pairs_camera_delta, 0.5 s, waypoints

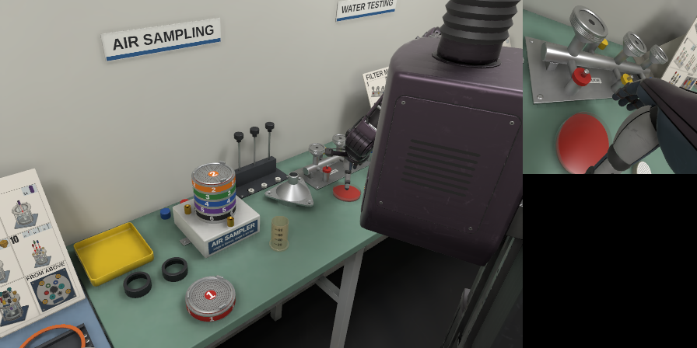R 257 8 1181, -1 83 56, 19 -55 82, 81, tips 13 -16 101, 18 94 101, 4 95 102, -10 95 99, -23 93 82. Base. Camera 1487, 1 -84 -54

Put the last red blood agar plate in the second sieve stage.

position x=+0 y=+43 z=+29 rotation rx=+0.3 ry=+2.3 rz=+0.7 thumb thumb_x=+0 thumb_y=+1 thumb_z=+0 index index_x=+0 index_y=+0 index_z=+1 middle middle_x=+0 middle_y=+0 middle_z=+0 ring ring_x=+0 ring_y=+0 ring_z=-1 little little_x=+0 little_y=+1 little_z=+0
